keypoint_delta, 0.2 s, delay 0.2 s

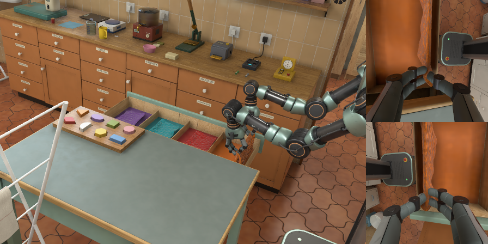R 431 985 1574, 13 97 -22, -88 21 42, 1, tips 0 -9 143, 12 9 145, -12 9 145. L 342 984 1400, 26 96 5, 86 -21 -47, 0, tips 0 8 143, 12 -8 145, -12 -9 145. Base. Camera 1811, 5 52 85, 100 -9 0

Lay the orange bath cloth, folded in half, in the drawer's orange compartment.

R481535493507503528515501524t500516491i500486494m500485493 L493535515489503482489503482t500484491i500514493m500514493 B500500500
